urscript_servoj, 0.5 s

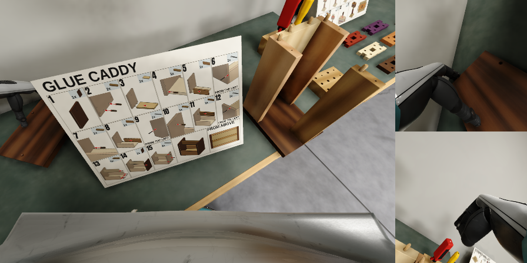R joints 56 53 -7 112 68 -63 7, 581 -299 1182, 58 27 -77, 70 32 64, 0, tips 21 44 80, 18 46 124, 6 44 74. L joints 26 68 -16 81 78 -65 -21, 476 521 828, -18 6 -98, -94 28 19, 96, tips 15 12 123, 21 -106 124, 4 -107 126. Torso joints 263. Base. Head 0 62. Camera 150 0 1298, 47 0 -88, 0 -100 0
servoj([0.9798, 0.9322, -0.1261, 1.9491, 1.1798, -1.0957, 0.1197]) # right
rq_move(255) # right
set_thumb([0.021, 0.044, 0.080]) # right
set_index([0.018, 0.046, 0.124]) # right
set_middle([0.006, 0.044, 0.074]) # right
servoj([0.4596, 1.1841, -0.2742, 1.4219, 1.3549, -1.1274, -0.3668]) # left
rq_move(0) # left
set_thumb([0.015, 0.012, 0.123]) # left
set_index([0.021, -0.106, 0.124]) # left
set_middle([0.004, -0.107, 0.126]) # left
set_torso([0.263])
set_base([0.000, 0.000, 0.0000])
set_head([0.0002, 1.0838])

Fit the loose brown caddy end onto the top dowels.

servoj([0.9800, 0.9326, -0.1264, 1.9501, 1.1788, -1.0960, 0.1207]) # right
set_thumb([0.021, 0.045, 0.080]) # right
set_index([0.018, 0.048, 0.124]) # right
servoj([0.2181, 1.3115, -0.1682, 1.4884, 1.4163, -0.9963, -0.2251]) # left
set_index([0.021, -0.103, 0.125]) # left
